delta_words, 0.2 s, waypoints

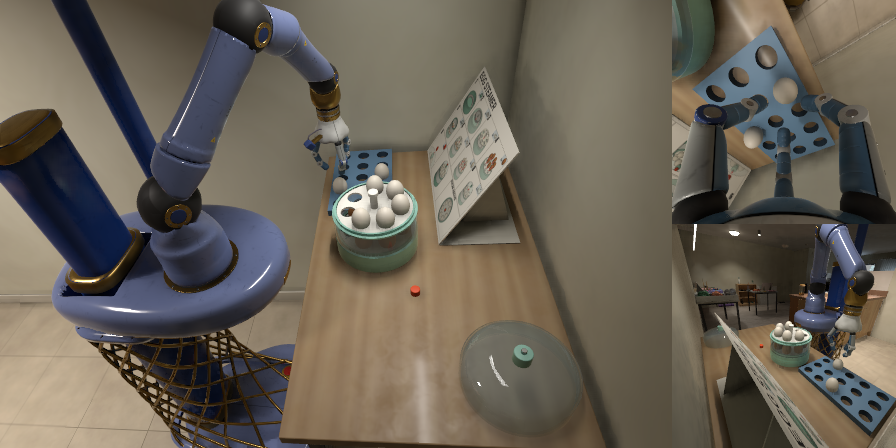R -88 667 979, 0 100 -1, -39 1 92, 45, tips 0 -31 146, 27 15 147, -27 15 147. Base. Camera 780, -9 67 74, 99 13 0

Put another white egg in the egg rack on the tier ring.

R left 1 down 18 away 2 tipaway 0 open 1t500500500i500500500m500500500 B500500500
